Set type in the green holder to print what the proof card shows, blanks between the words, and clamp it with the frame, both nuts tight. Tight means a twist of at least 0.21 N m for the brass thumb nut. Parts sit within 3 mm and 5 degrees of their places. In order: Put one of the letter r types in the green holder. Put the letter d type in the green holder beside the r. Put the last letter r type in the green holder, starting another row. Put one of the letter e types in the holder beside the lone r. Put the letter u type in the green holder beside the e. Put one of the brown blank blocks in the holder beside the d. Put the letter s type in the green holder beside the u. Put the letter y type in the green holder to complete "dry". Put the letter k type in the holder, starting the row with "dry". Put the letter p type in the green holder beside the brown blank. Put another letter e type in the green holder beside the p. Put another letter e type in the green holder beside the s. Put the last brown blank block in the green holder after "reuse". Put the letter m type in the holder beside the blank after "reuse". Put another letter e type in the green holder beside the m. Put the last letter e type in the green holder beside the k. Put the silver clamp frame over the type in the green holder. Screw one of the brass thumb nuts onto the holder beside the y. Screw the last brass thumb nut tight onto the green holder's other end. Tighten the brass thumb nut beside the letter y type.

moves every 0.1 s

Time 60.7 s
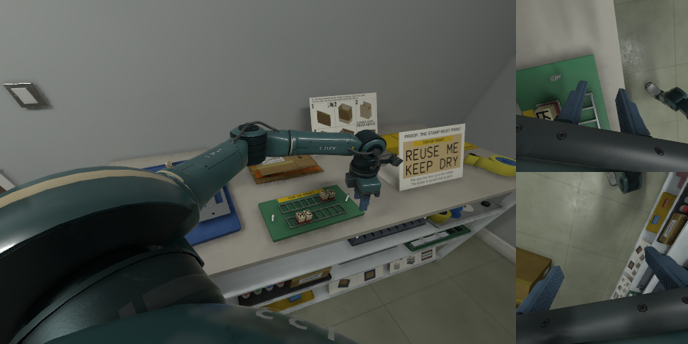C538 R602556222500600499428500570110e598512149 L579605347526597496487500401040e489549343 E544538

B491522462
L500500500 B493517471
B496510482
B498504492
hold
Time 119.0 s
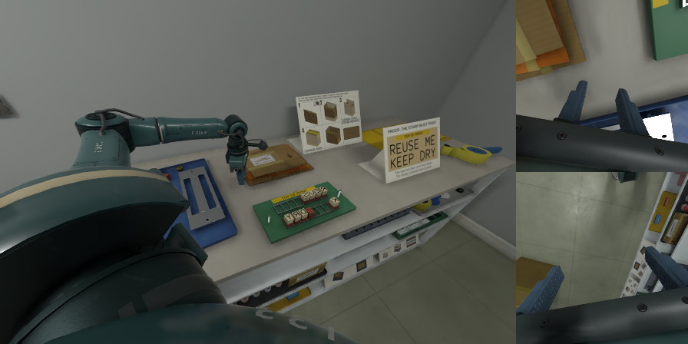C538 R602556222499600499428500570110e595512147 L478607381504600507488507401040e414540338 E544538

L436501518501511505500
L435502518501511506500
L436502518501511506500
L436501518501511506500
L435501518501511505500e485501483
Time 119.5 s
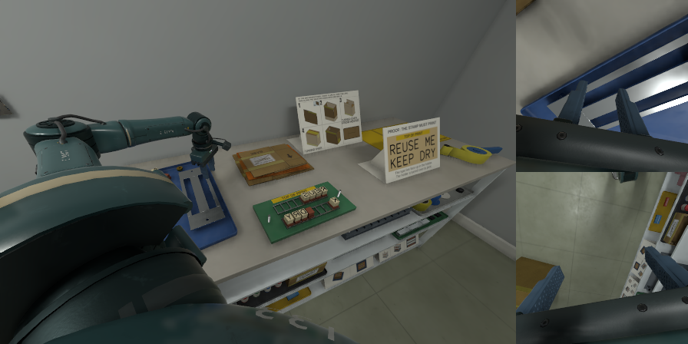C538 R602556222499600499428500570110e595512148 L443607391496600508467507406040e401540327 E544538

L435501518501511505500e487503485
Re500501500 L435501517501511506500e489503487
L437500517501511506500
L437501517501511506500
L437501517501511506500
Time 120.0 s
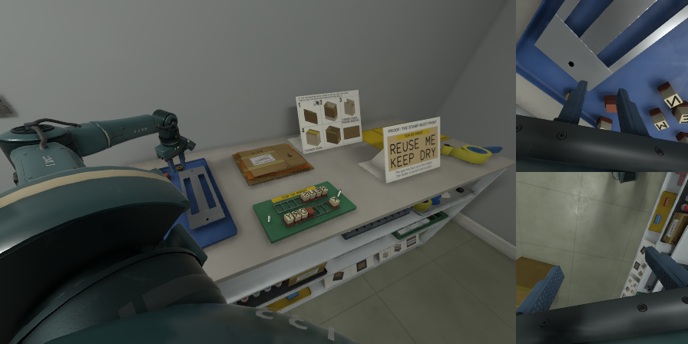C538 R602556222500600499428500570110e595512148 L412607399490599511450504413040e396540322 E544538

L437500518501511506500
L439501519501511505500
L443505518501510505500
L455510514501508504500
L473514509501505503500
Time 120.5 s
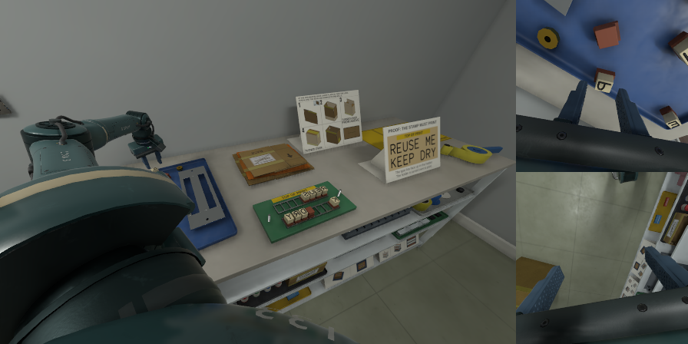C538 R602556222500600499428500570110e595512147 L381610408484598515435500424040e400540326 E544538

L488512505
L496506502501501501500
hold
hold
hold
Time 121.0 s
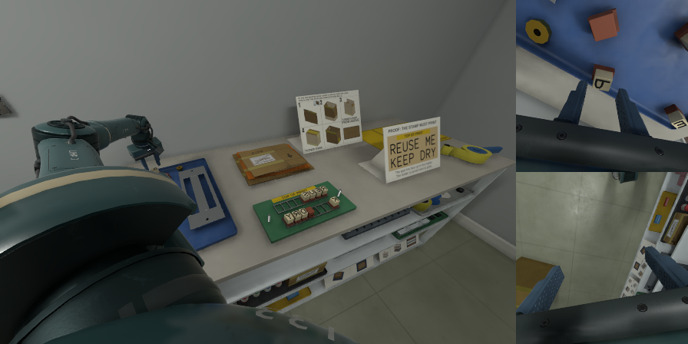C538 R602556222500600499428500570110e595512148 L379613409483597516434500425040e402541328 E544538

L500506501
L500512502
L500516502
L499515500
L499509499
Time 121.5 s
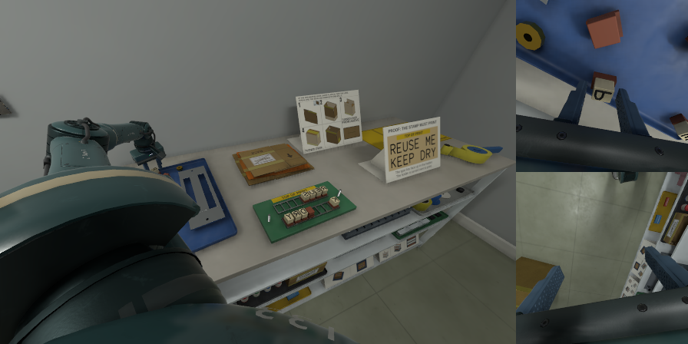C538 R602556222500600499428500570110e595512148 L379619410483597516434500425040e404542330 E544538

hold
L500500500
L500500500500500500471
hold
L500500500
hold
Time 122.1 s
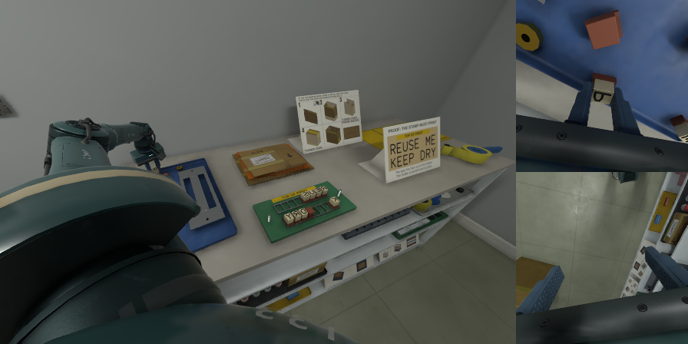C538 R602556222500600499428500570110e595512148 L379619410483597516434501425025e404542330 E544538

hold
hold
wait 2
L500492500
L502482500
L510468502500499500500
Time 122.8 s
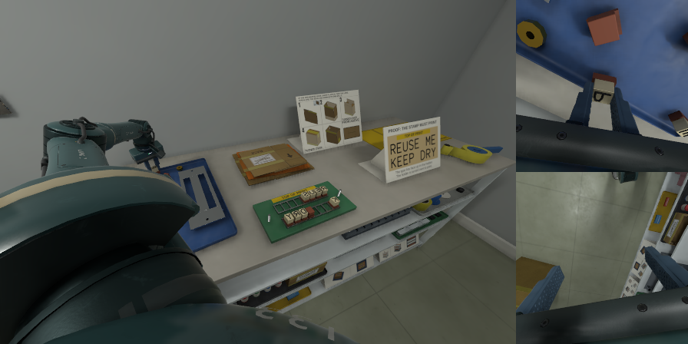C538 R602556222500600499428500570110e595512148 L379616410483597516434500425024e403541329 E544538

L521460505500497501500
L538467509500493501500
L554482512500491501500
L562495514500490501500
L563500514501490502500
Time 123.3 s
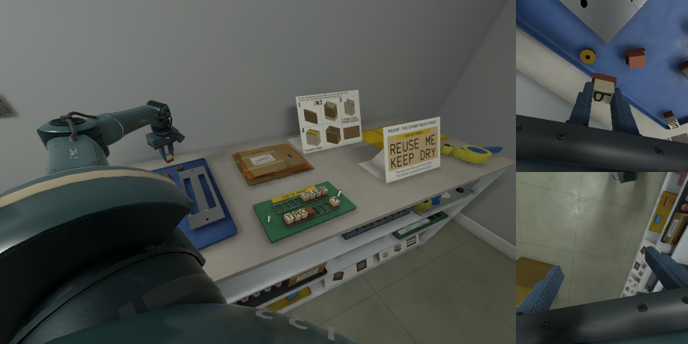C538 R602556222500600499428500570110e595512148 L400603414479597514443500418024e405540331 E544538

L561501513501490502500
L561501513501490501500
L562500513501490500500
L560498512500490501500e540500523
L560497510501489501500e543498522
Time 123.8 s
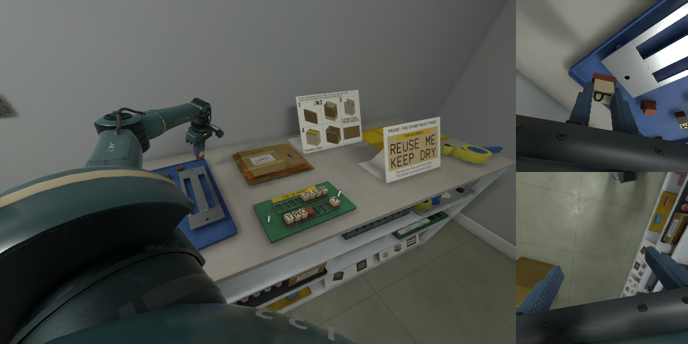C538 R602556222500600499428500570110e595512148 L433603421475596511460500409024e422542343 E544538

L562496506501489502500
L563498498501489502500
L563499492502489502500
L560500485502489501500
L560500479501489501500
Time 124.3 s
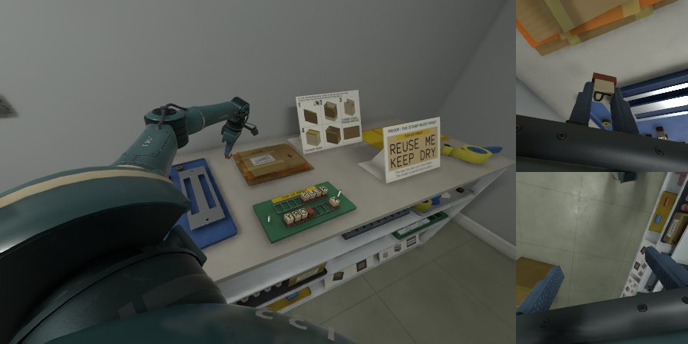C538 R602556222500600499428500570110e595512148 L465602419470595508479501402024e443542350 E544538

L558501474501489502500
L556501470502489502500
L552501464502489502500
L548499460501490502500
L547500457501490502500
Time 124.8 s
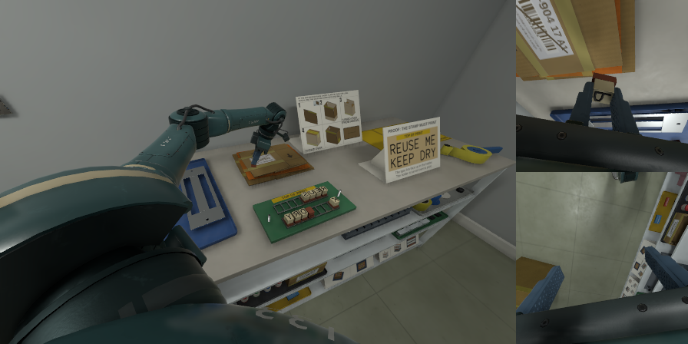C538 R602556222500600499428500570110e595512148 L493602402465594504498504400024e455543351 E544538

L546500456502490502500
L546501456502490502500e529500500
L548500456501490502500
L548500456501489502500
L547500456502490502500e538497493
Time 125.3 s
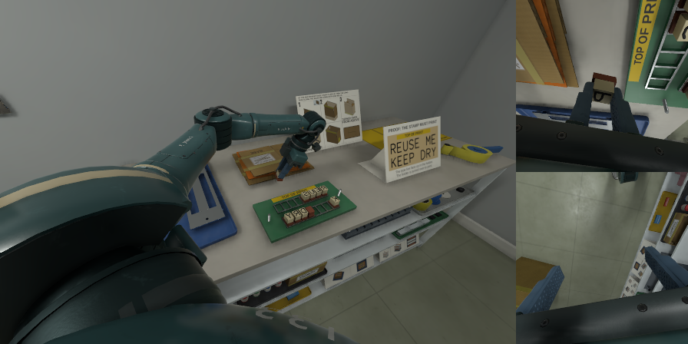C538 R602555222500600499428500570110e595511148 L518601378461592501517508402024e470543350 E544538

L546500455502490502500e542489491
L545500456502490502500e544490488
L544500457501490502500e543493485
L540499462501491502500e540496483
L529502472501494501500e529499486
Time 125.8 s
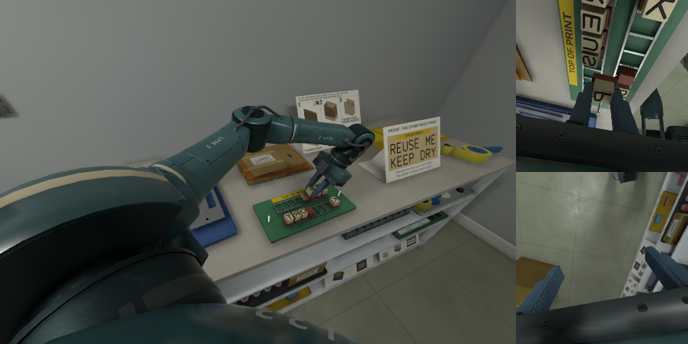C538 R602556222500600499428500570110e595512148 L541602356457590496533512406024e493539343 E544538

L517506483501496500500
L507506493
hold
L500501500
hold
hold
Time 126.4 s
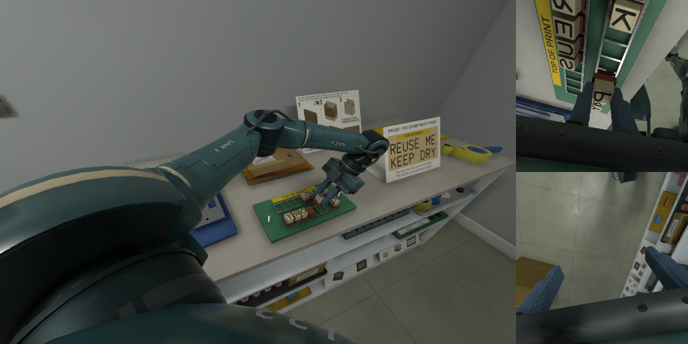C538 R602556222500600499428500570110e595512148 L546603351457590496537513408024e497540340 E544538

L500507500500500501500
L500514501
L499517500
L498515499
L497512498
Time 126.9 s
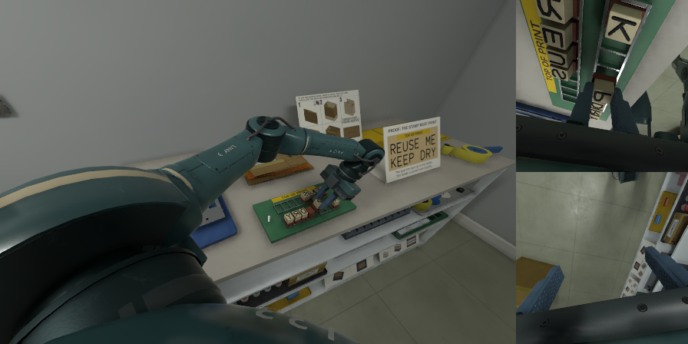C538 R602556222500600499428500570110e595512148 L545610351456590496536513408024e498543340 E544538

L498508499
L499506500
L500506500
L502504499
L504502498500500499500
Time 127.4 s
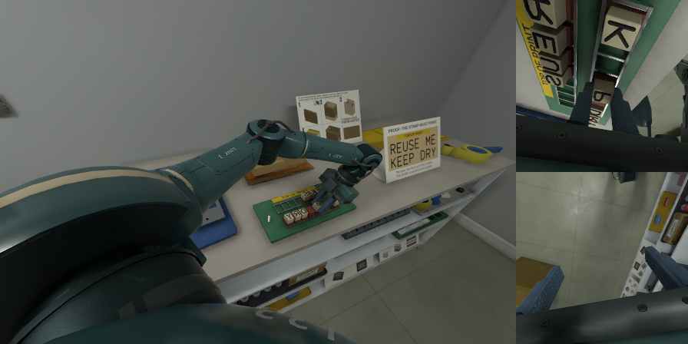C538 R602556222500600499428500570110e595512148 L545613350456590496536513408024e498545339 E544538

L502503498499500493500
L499504499497499486500
L497506499496499484500
L497506499496500486500
L498503498498500491500
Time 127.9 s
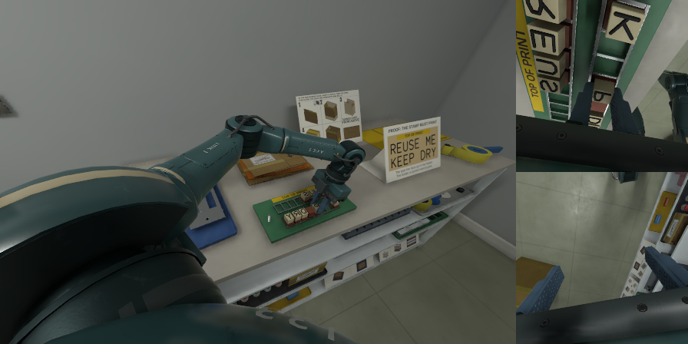C538 R602556222499600499428500570110e595512147 L544615350475597492539502408024e486545345 E544538

hold
L500501499499500500500
hold
hold
L500501498500500500516
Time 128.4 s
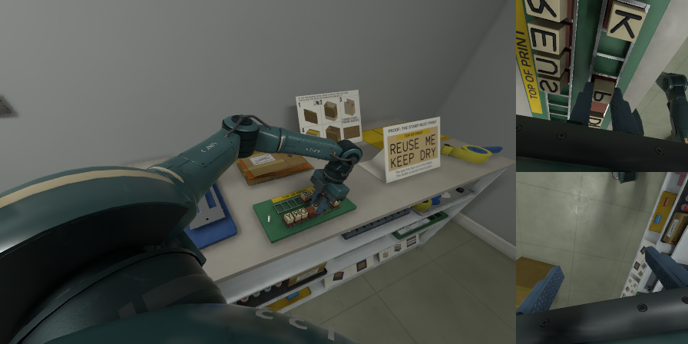C538 R602556222500600499428500570110e595512148 L544615350478597491539500408024e484545346 E544538

hold
hold
hold
L500500501
hold
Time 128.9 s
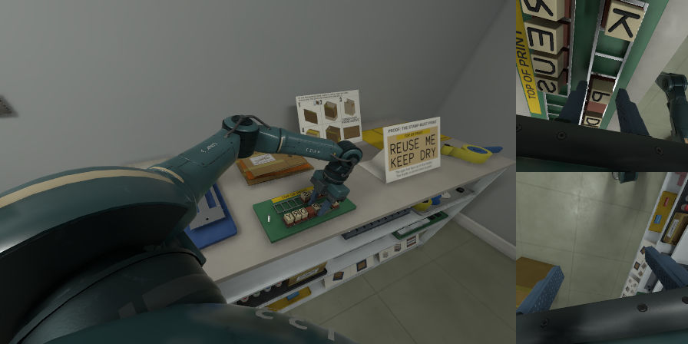C538 R602556222500600499428500570110e595512148 L544616350478597491539500408040e484545346 E544538

L500499500
L499492500
L497484500
L487477501500498500500
L474474503499495500500
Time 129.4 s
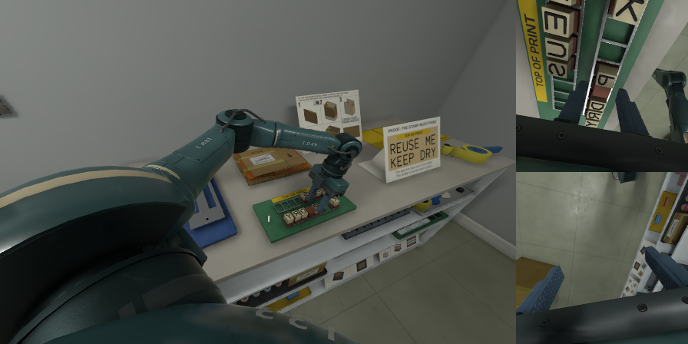C538 R602556222499600499428500570110e595512148 L540608350478597491541500409040e481542348 E544538

L457482505500492500500
L444494505500490501500
L437500506499489501500
L437501506499489500500
L437501506500489500500
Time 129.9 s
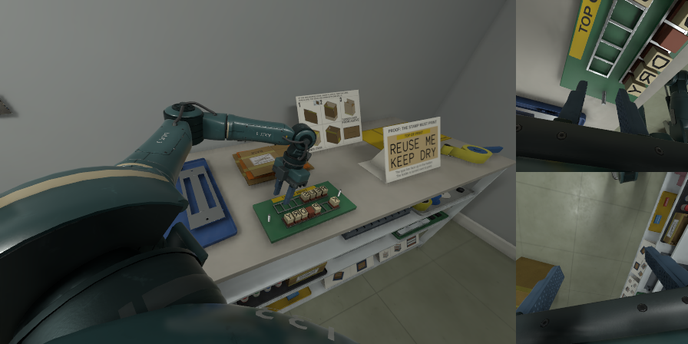C538 R602556222499600499428500570110e595512148 L510605353481597487557500418040e452540351 E544538

L438502506500489501500
L438501507499489501500
L437500507499488501500
L438500508500488500500
L440501507500489500500
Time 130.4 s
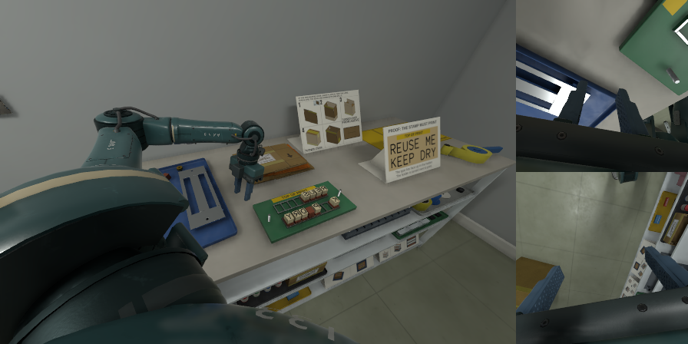C538 R602556222499600499428500570110e595512148 L481605357484597483572500430040e420540342 E544538

L439501507500490501500
L437501508500489501500
L438502507500489501500
L439502506500489500500
Re500500499 L438502506500489500500e471503465
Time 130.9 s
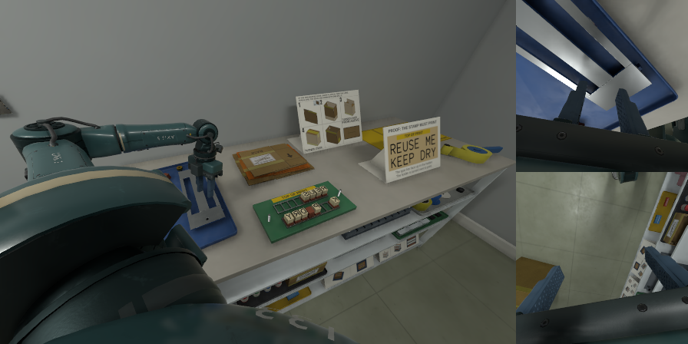C538 R602556222499600499428500570110e595512148 L445606361488597480585500448040e398540324 E544538

L437501506500489500500
L438502504500489501500
L438502504500489501500
L439501506500489500500e488502477
L439500508500489500500e491502482
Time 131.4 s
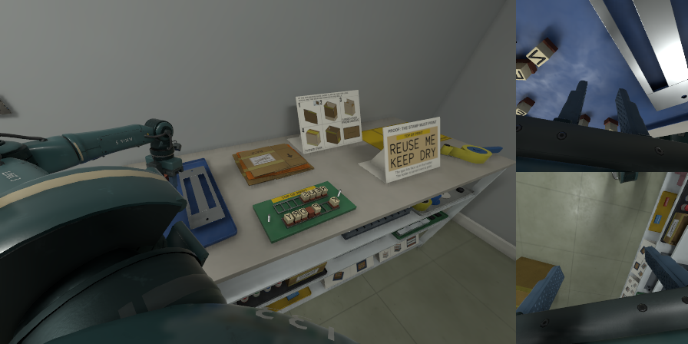C538 R602556222499600499428500570110e595512148 L412607363493597477594499466040e388541309 E544538

L440500508500489501500e495500490
L440500508500489501500e497499493
L443502506500490501500e499501497
L448506505500491501500e501502501
L466511504500494501500
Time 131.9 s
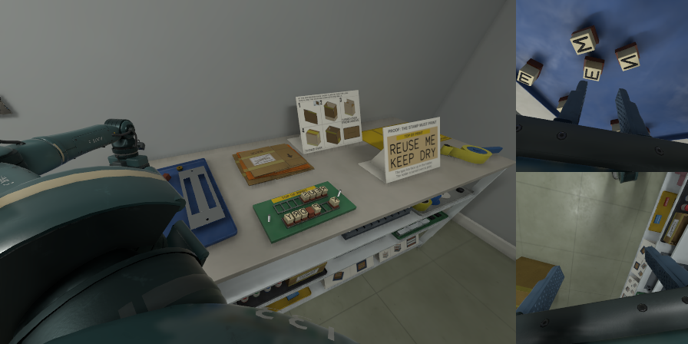C538 R602556222500600499428500570110e595512148 L382609366496597476599500484040e387542306 E544538

L484514503
L496510502
L499504501501500500500
L501500500
hold
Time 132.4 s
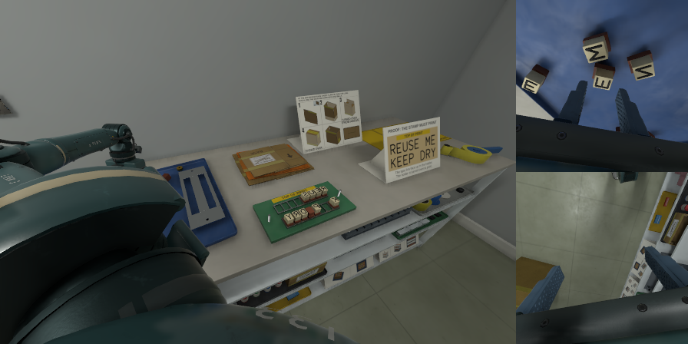C538 R602556222500600499428500570110e595512148 L380612367497597476599500485040e387542307 E544538

L501501500
L500504500
L500508500
L499511500
L499513500
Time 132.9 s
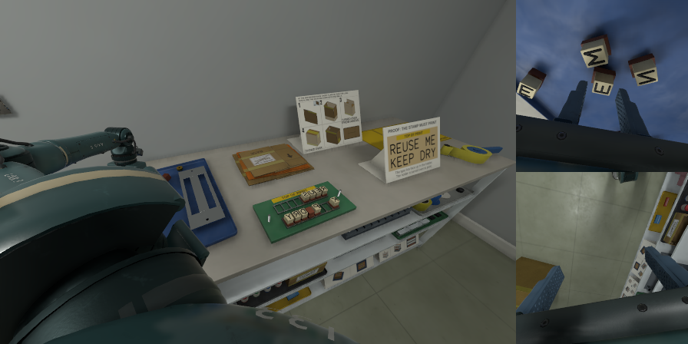C538 R602556222500600499428500570110e595512148 L380615367496597476599500485040e387542308 E544538

L500512500
L501509500
L501505500
hold
hold
L499500500500500500471
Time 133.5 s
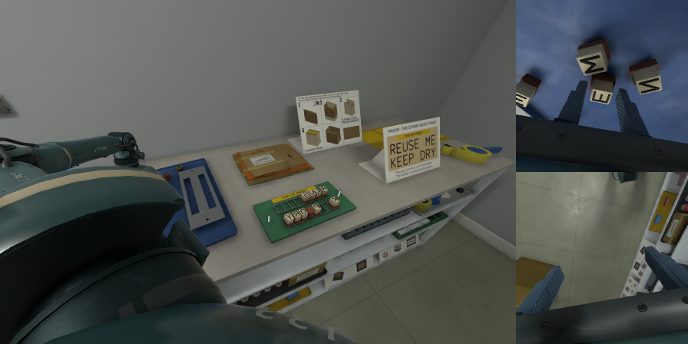C538 R602556222500600499428500570110e595512148 L380619367496597476599500485040e388543309 E544538

hold
hold
hold
hold
hold
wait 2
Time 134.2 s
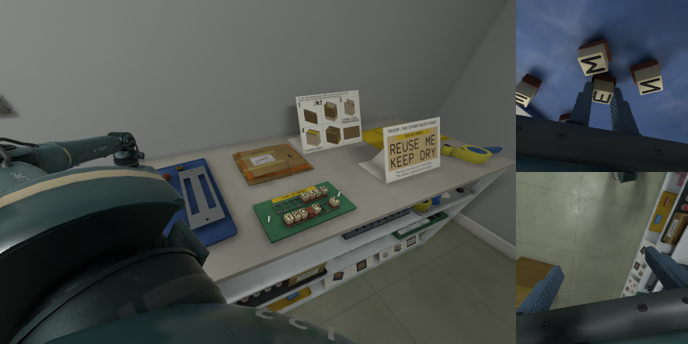C538 R602556222500600499428500570110e595512148 L380619367496597476599500485024e388543309 E544538

L500492500
L501482500500501500500
L507469499500504499500e495497489
L517463498500510498500e495498488
L532468496501522496500e495499490
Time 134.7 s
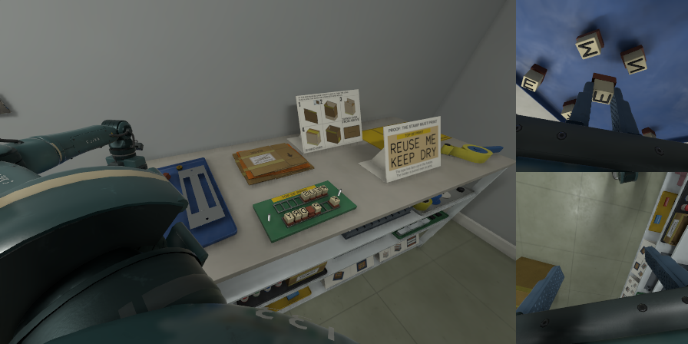C538 R602555222500600499428500570110e595511148 L383607366496597477598499478024e386541305 E544538

L548479495501533494500e497499493
L556491494501539493500
L560497495501542492500
L561500495501542492500
L564500496501543492500e506504513
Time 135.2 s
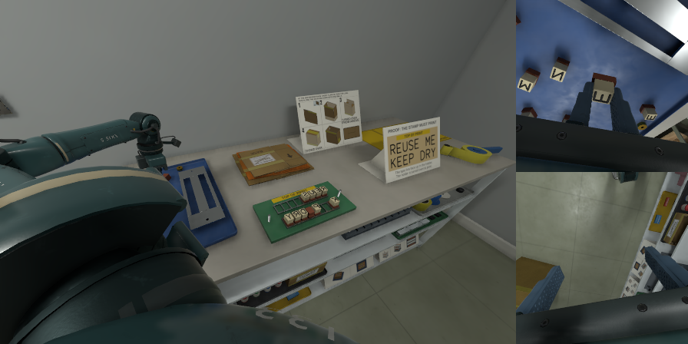C538 R602556222500600499428500570110e595512148 L412602364494598484560490420024e386541304 E544538

L563500496501542492500
L563500496501543493500
L562501496501543494500
L562501496502542494500
L562501497502542494500
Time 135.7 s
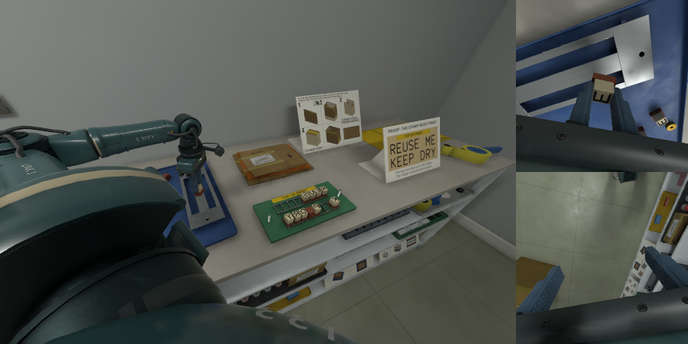C538 R602556222500600499428500570110e595512148 L446602362495599490485490402024e393541317 E544538

L562500497502543495500
L562500497502544497500
L562499497502543497500
L564499496502543498500
L564499496502543498500e547497535
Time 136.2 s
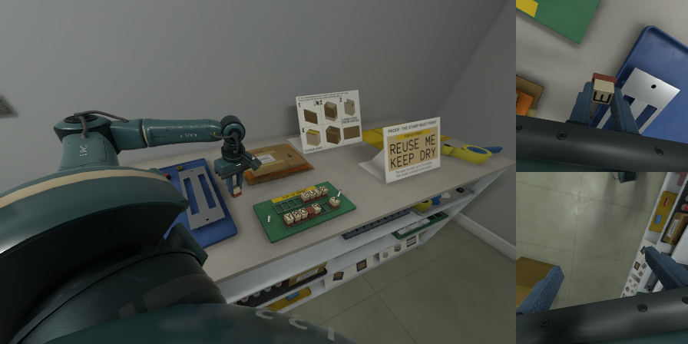C538 R602556222500600499428500570110e595512148 L480602360496600497418495442024e411540336 E544538

Re500499500 L562499496502543499500e550495531
L559499496502543499500e550496525
L559499495502543500500e554498522
L560499494503543501500e556497518
L561499494503543501500
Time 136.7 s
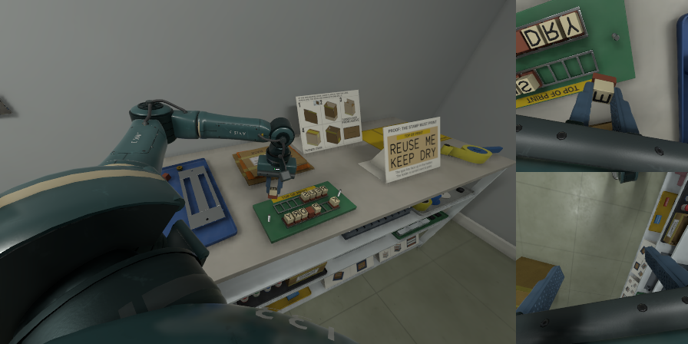C538 R602556222500600499428500570110e595511148 L512602356496600504402496518024e439538349 E544538

L562500493503543502500
L563500494503543502500
L562500496503543502500
L556500497503538502500
L546501498503532502500
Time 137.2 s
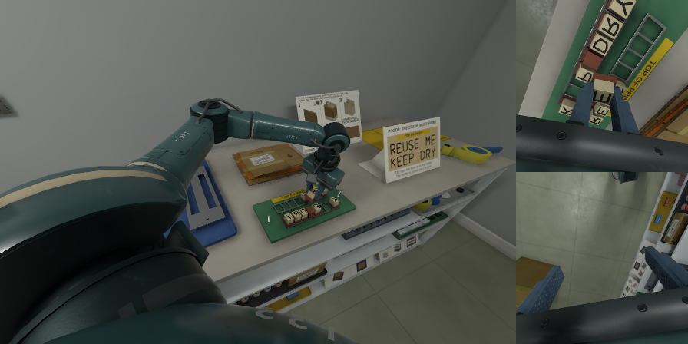C538 R602556222500600499428500570110e595512148 L541602353498599511437490577024e470538350 E544538

L532503498502523501500
L520505499501515500500
L509505500
L503504500500502500500
hold
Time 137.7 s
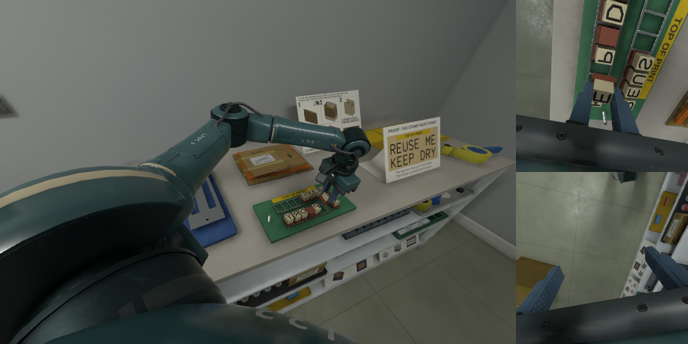C538 R602556222500600499428500570110e595512148 L554604352500599514464487592024e479539348 E544538

hold
hold
L499506500
L500513500
L499517500
L498516499
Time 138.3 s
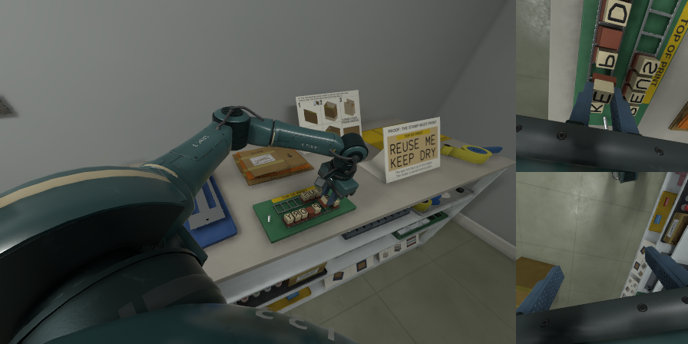C538 R602556222500600499428500570110e595512148 L554609352500599513464487592024e479541348 E544538

L498512499
L498509500
L499507500
L499506499
L502504498
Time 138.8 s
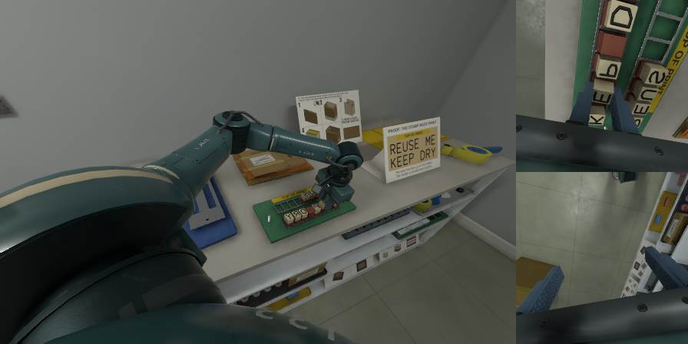C538 R602556222500600499428500570110e595512148 L553614351500599514464487592024e479544348 E544538

L504502498500500499500
L503503499499499493500
L500504499497499486500
L498506499496499484500e467503507
L498506498497500486500e470503505
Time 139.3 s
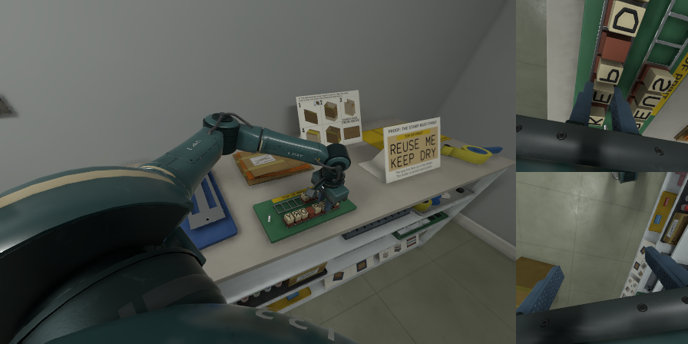C538 R602555222500600499428500570110e595511148 L553615351514598511461495592024e471544350 E544538

L499502498498500491500
hold
L500502498
hold
L500502498499500500516
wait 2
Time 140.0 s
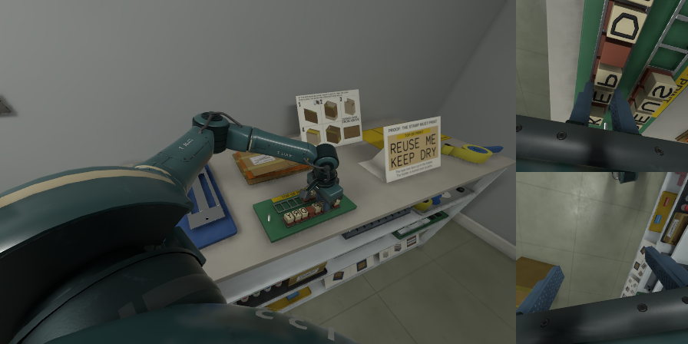C538 R602555222500600499428500570110e595511148 L553615351522597510460500592024e466545351 E544538

hold
hold
hold
hold
hold
L500498500
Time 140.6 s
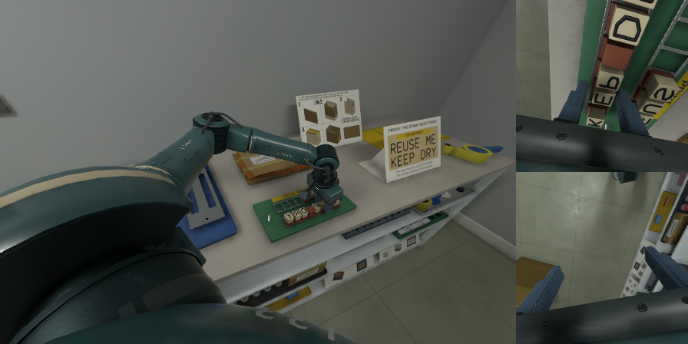C538 R602555222500600499428500570110e595511148 L552615351522597509461500592040e466545351 E544538

L500491500
L499483500500499500500
L489476500499492500500
L476474501497483500500
L461483501494471499500
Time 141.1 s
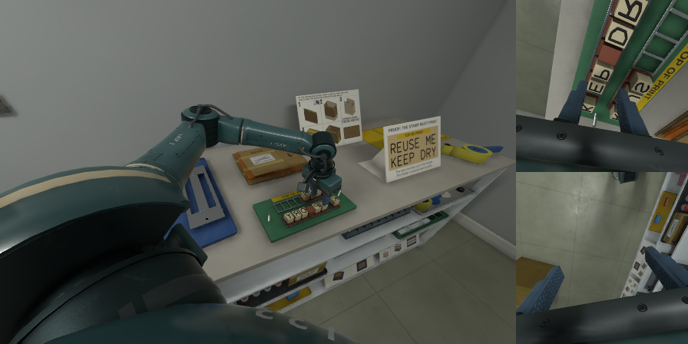C538 R602555222499600499428500570110e595511148 L546605351521597510445503584040e461541351 E544538

L449495501492462498500
L444501503491457498500
L444502504490456498500
L443502505490456498500
L443501505491457498500e448497483
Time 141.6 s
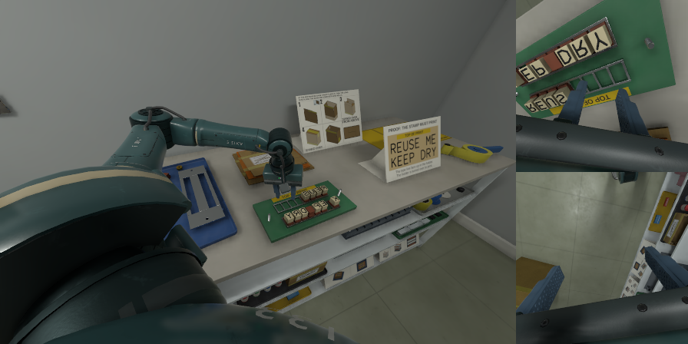C538 R602555222499600499428500570110e595511148 L520605354518598509405515527040e434541348 E544538

L441500504492457498500
L440500503492456498500
L442500502492457498500
L443501502492456499500
L443502503492456499500
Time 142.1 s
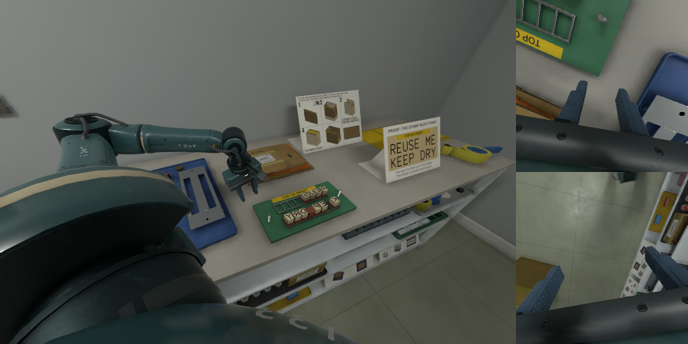C538 R602556222499600499428500570110e595512148 L486605356514599508421516441040e408540333 E544538

L443502504493456498500
L443501503494457499500
L443500502494457499500e469498460
L443501501494456499500e473501459
L442501501494455499500e477499458
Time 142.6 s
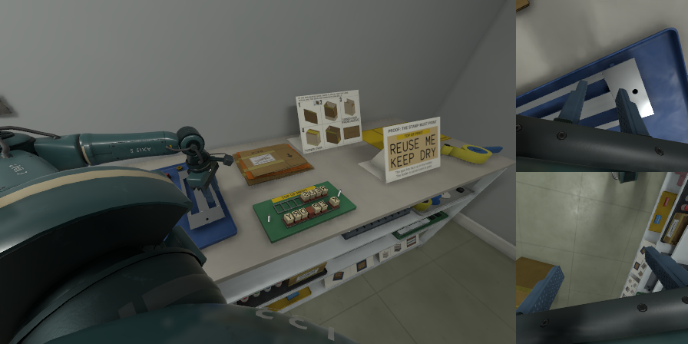C538 R602556222499600499428500570110e595511148 L458606358512599507481509402040e389539312 E544538

L444501502494457499500e483498464
L443501504494457500500e487498468
L444501504495457500500e489499470
L443502504496456500500e492498473
L443501504496456500500e493498475
